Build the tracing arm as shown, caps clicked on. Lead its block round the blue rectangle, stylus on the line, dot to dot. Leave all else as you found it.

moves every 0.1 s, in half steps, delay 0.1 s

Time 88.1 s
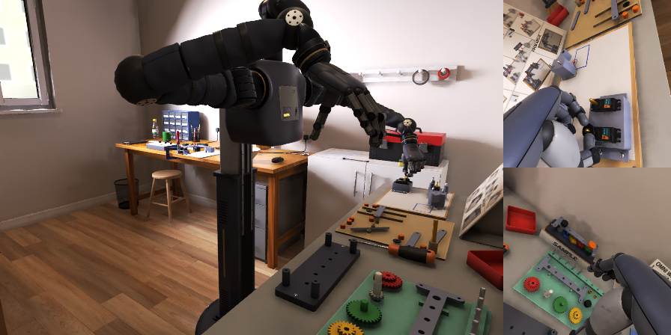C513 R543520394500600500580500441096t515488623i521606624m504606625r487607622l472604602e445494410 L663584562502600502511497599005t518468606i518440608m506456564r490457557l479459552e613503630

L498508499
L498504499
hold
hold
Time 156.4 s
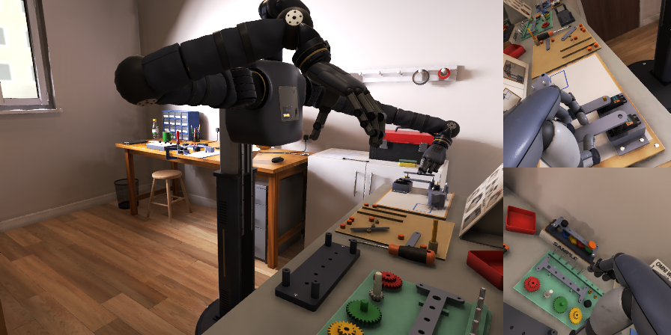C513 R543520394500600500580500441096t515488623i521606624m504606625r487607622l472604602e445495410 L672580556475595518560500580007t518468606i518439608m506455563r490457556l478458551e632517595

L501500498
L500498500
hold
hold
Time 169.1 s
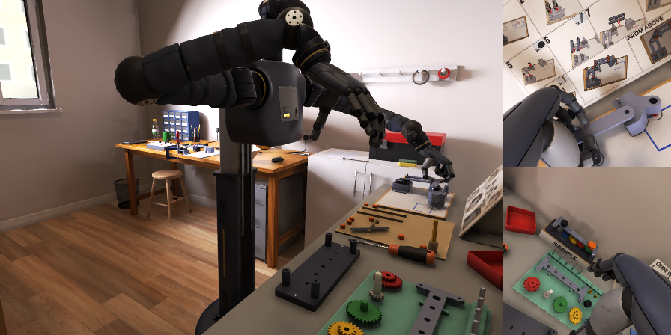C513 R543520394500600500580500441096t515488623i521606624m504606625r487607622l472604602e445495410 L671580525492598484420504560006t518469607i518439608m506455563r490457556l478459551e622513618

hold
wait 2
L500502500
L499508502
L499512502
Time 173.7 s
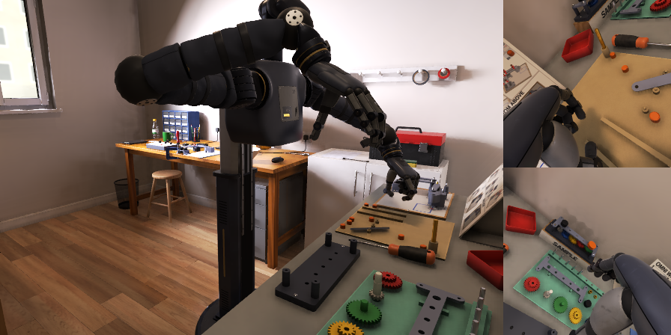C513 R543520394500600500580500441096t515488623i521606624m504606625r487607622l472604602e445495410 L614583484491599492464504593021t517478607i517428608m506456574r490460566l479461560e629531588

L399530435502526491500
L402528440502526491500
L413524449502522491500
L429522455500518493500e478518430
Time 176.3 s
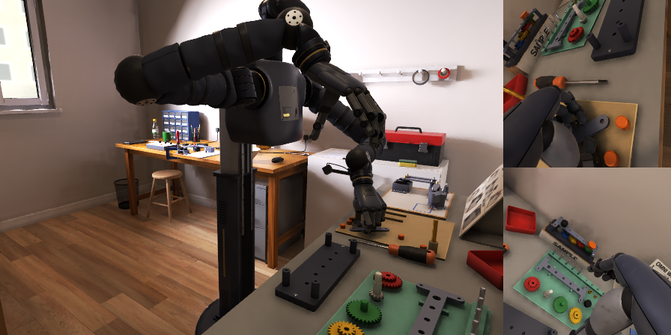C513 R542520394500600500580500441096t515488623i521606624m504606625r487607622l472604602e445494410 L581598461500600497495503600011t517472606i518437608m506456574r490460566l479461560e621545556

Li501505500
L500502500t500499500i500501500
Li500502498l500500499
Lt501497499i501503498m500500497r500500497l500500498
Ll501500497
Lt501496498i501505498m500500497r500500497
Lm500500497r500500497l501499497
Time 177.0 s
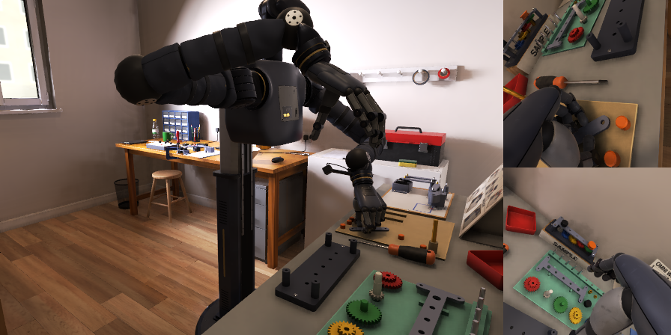C513 R543520394500600500580500441096t515488623i521606624m504606625r487607622l472604602e445494410 L581598461500600497495503600006t518469606i519439608m506456572r490460564l479461558e621545556

Lm500500497r500500497
Lm500500497l500500498
Lm500500497r500500497l500500498
hold
L500500500m500500497r500499497l500499498
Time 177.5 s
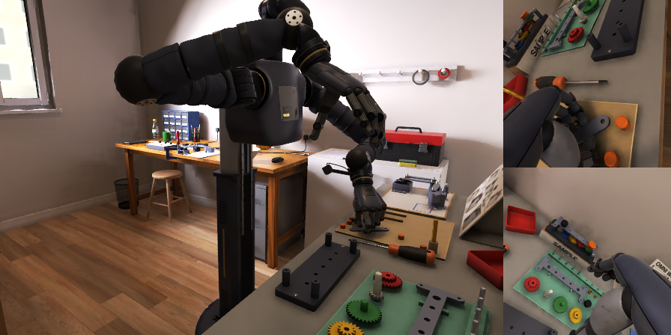C513 R542520394500600500580500441096t515488623i521606624m504606625r487607622l472604602e445494410 L581598461500600497495503600006t518469606i518439608m506456567r491460559l479461554e621545556

L500490500
L504478501500498500500m500500497l500499498
L521466511500494500500i501506497m500499498r499499499
L543458523500488500500
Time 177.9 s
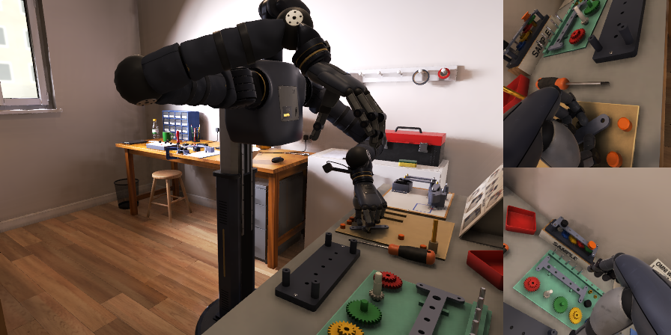C513 R543520394500600500580500441096t515488623i521606624m504606625r487607622l472604602e445494410 L582596461500600497494503600006t518469606i518439608m506456564r491459557l479460552e622544556

L568454540500480500500
L590454554500474500500t499498498r500499499l500499499
L601456562500472500500e529458580
L604458565500470500500e525454582
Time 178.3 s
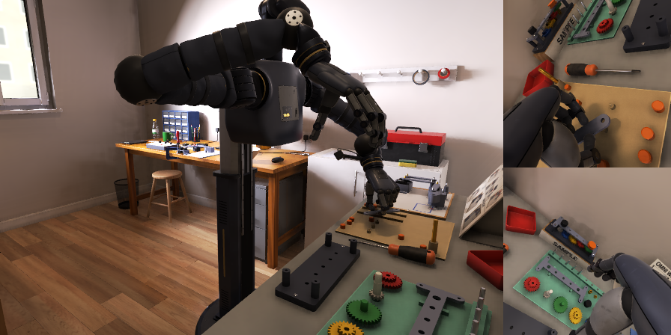C513 R543520394500600500580500441096t515488623i521606624m504606625r487607622l472604602e445495410 L599585471501600496478504597006t518469606i518439608m506455563r490458556l478459551e629536572

L609464561500470500500e516456581
L609470558500470500500
L610474560500470500500
L611476563500470500500
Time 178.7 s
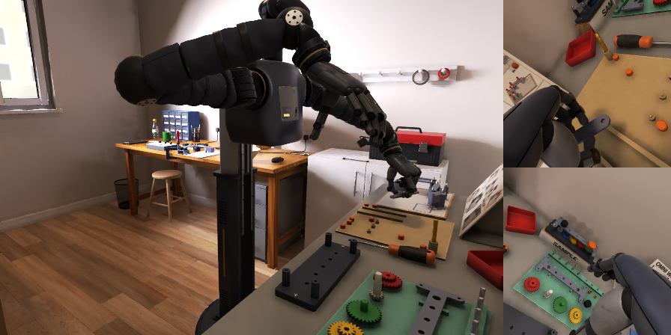C513 R543520394500600500580500441096t515488623i521606624m504606625r487607622l472604602e445495410 L622577485501600496456504590006t518469606i518439608m506455563r490458556l478458551e630527589

L613482567503468500500
L617488567503468500500e495464556
L617492565500468500500e493468548
L611492563500470500500e492476540
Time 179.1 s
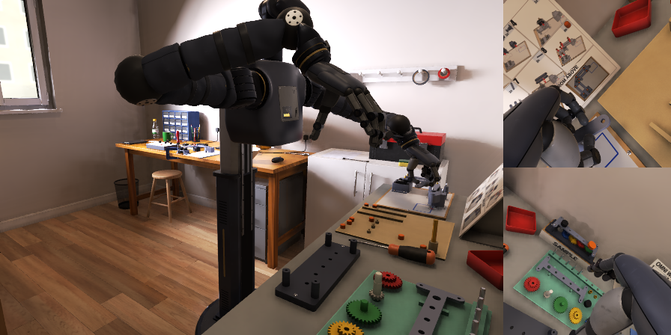C513 R543520394500600500580500441096t515488623i521606624m504606625r487607622l472604602e445495410 L644574498502600497438503578006t518469606i518439608m506455563r490458556l478458551e629522599

L597496557501472498500e492484530
L583504549501474498500e495490516
L560514536498482499500
L539520525498490499500
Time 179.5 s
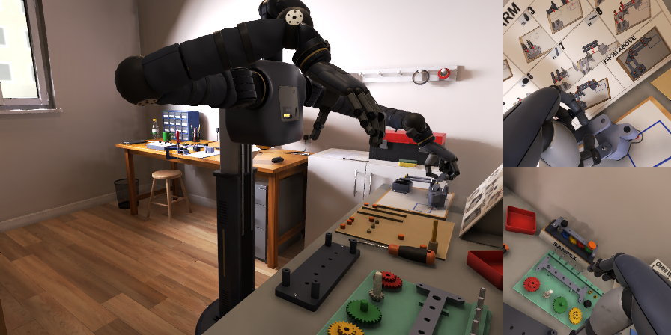C513 R543520394500600500580500441096t515488623i521606624m504606625r487607622l472604602e445495410 L666574511502600498422503563006t518469606i518439608m506455563r490458556l478458551e628518606

L519522512501494498500
L506518502
L498510499
hold
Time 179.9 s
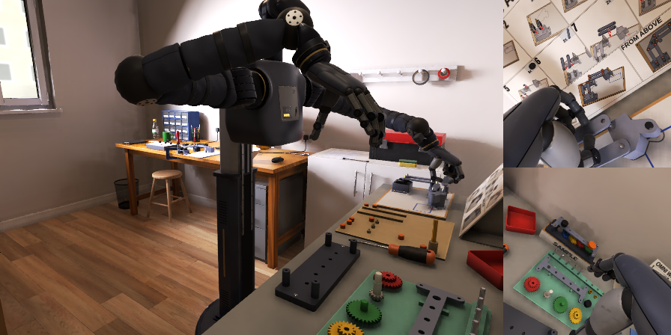C513 R543520394500600500580500441096t515488623i521606624m504606625r487607622l472604602e445495410 L672578514503600498419504559006t518469606i518439608m506455563r490458556l478458551e627519606

hold
hold
L500508500491506498500
L500514500485510496500
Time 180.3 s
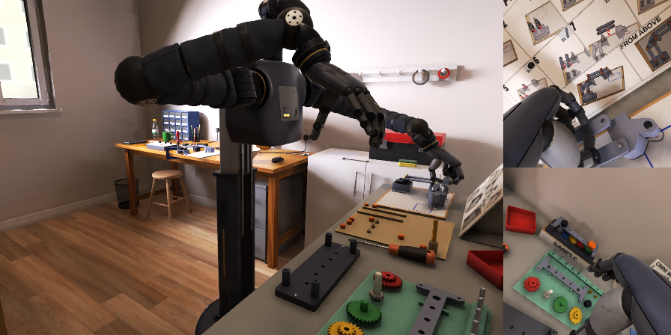C513 R543520394500600500580500441096t515488623i521606624m504606625r487607622l472604602e445495410 L672579514504600495420506560006t518469606i518439608m506455563r490458556l478458551e627519607

L499510502490506497500
L500502500496502499500
hold
hold
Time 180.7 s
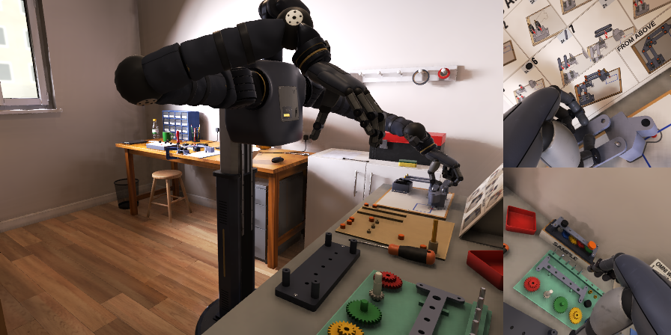C513 R543520394500600500580500441096t515488623i521606624m504606625r487607622l472604602e445495410 L672580514505599490422510562006t518469606i518439608m506455563r490458556l478458551e626519609

L500502500498500499500
L500504503t498498499i501507497r500499500
L500508503497500500500
L499512502
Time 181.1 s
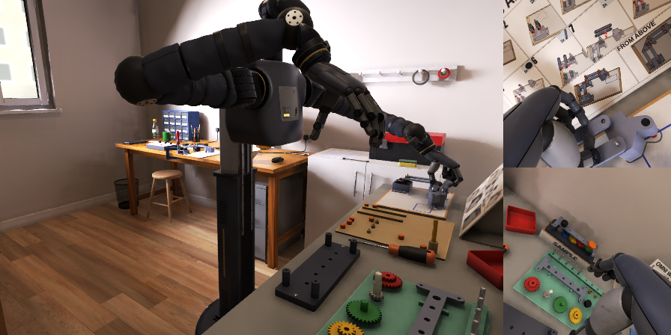C513 R543520394500600500580500441096t515488623i521606624m504606625r487607622l472604602e445495410 L672581514505599490422510562007t518469607i518439608m506455563r490457556l478458551e625519609

L500508500500500500500
hold
hold
L499498502501498506500
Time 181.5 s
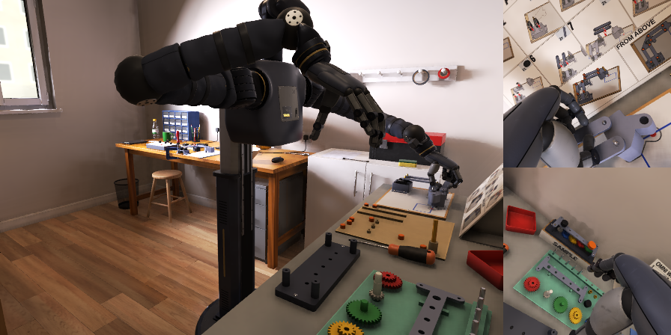C513 R542520394500600500580500441096t515488623i521606624m504606625r487607622l472604602e445495410 L672582514505599489422511562007t517469607i518439608m506455563r490457556l478458551e625520609

L499496502500496510500
L498498499
L495498496500500503500
L497500498496500505500
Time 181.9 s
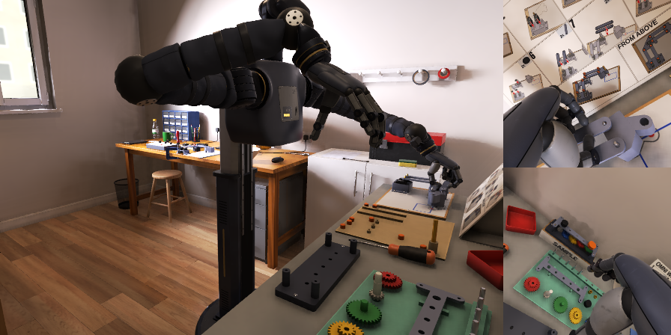C513 R543520394500600500580500441096t515488623i521606624m504606625r487607622l472604602e445495410 L671582514500599489421507561007t517469607i518440608m506455563r490457556l478458551e626520609

L500504500492500507500
hold
hold
hold
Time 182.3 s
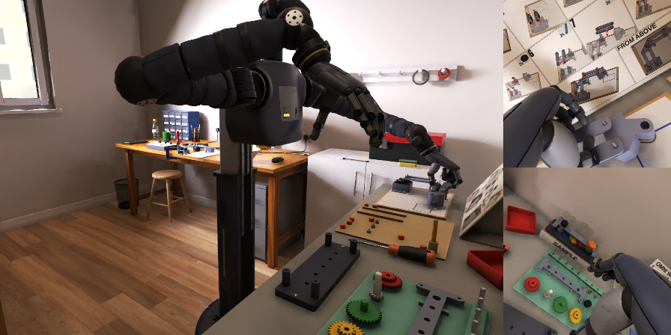C513 R543520394500600500580500441096t515488623i521606624m504606625r487607622l472604602e445495410 L671582514497599486421506560007t517469607i518440608m506455563r490457556l478458551e625520609

hold
L500502500498500503500
L501508498495502506500
L501510498495502506500
hold
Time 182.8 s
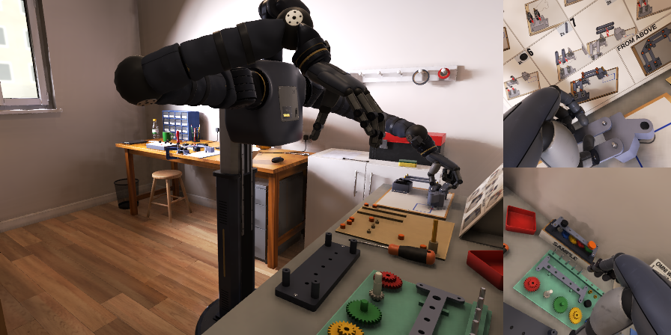C513 R543520394500600500580500441096t515488623i521606624m504606625r487607622l472604602e445495410 L671583514494598484421505561007t517469607i518440608m506455563r490457556l478458551e625520609

L500502500499500502500
hold
hold
Li501504498
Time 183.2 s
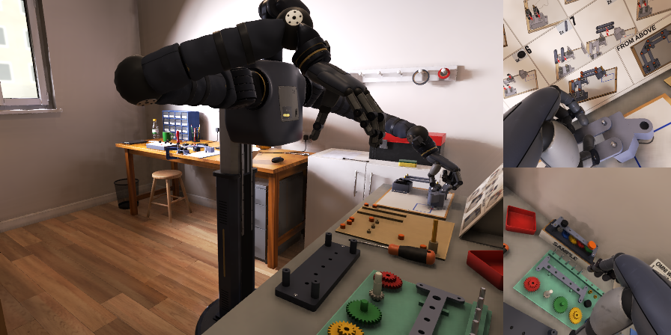C513 R542520394500600500580500441096t515488623i521606624m504606625r487607622l472604602e445495410 L671584513493598483421505561007t517469607i518440608m506455563r490457556l478458551e625520609

Lt500499500i500501500
L499504502t500501500i500499500
Lt500503501i500497500
Lt500505500i500496499
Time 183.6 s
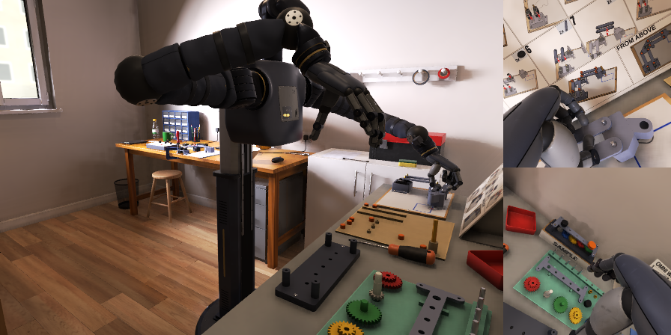C513 R542520394500600500580500441096t515488623i521606624m504606625r487607622l472604602e445495410 L671584514493598483421505561007t517469606i518438609m506455563r490457556l478458551e625520610

L500502500t499507501i499493500m500500501r500501501l500500501
Lt500508501i499495500m500501505r500502503l500501503
Lt500507501i499497500m500502507r500503504l501503504
L500500500m500502508r500501506l500501504
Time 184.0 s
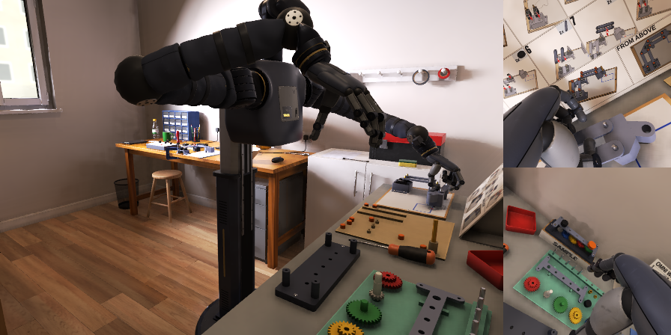C513 R542520394500600500580500441096t515488623i521606624m504606625r487607622l472604602e445495410 L671584513493598483421505561015t517474606i517432608m506456566r490458558l478459552e625520609

L502494501m500500506r500501504l500501502
L497486498m500499504l500500502
L487474485501500498500t500499500r500500502
L470470467t500497500r500500502l501500502
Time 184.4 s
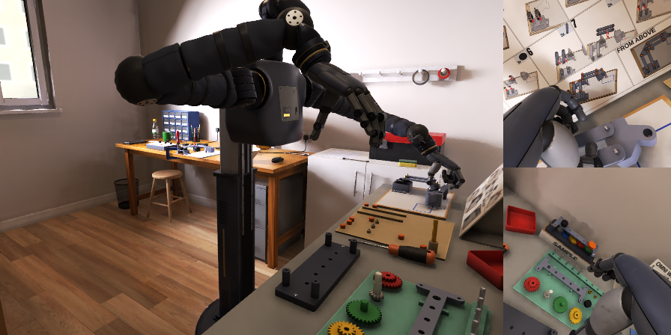C513 R543520394500600500580500441096t515488623i521606624m504606625r487607622l472604602e445495410 L670581512493598483421505561019t517478607i517432608m506456573r490460563l478461556e626519609

L445478443504500498500t500496499m500500501r500500502
L424490424505500496500r500500502l500500502e516522449
L415502417505500496500l500500502e517530435
L415510414505498496500e514538420
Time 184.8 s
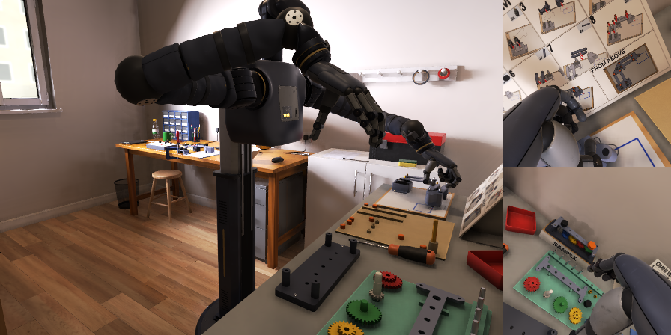C513 R543520394500600500580500441096t515488623i521606624m504606625r487607622l472604602e445495410 L655578497495599486421504561015t517474606i517432608m506456574r490460565l478461558e629524599

L416514413505498496500r500500501e509542409
L415516414505500496500
L414516419506500495500
L414518421506500495500
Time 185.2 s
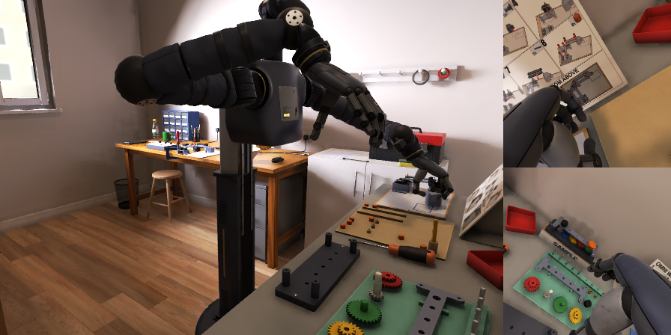C513 R543520394500600500580500441096t515488623i521606624m504606625r487607622l472604602e445494410 L636581478498600491420504560015t517474606i517432608m506456574r490460566l479461559e630533578

L414522421505500496500e482534395
L415526420505498496500e476528393
L415530420505498496500
L417530424505500496500
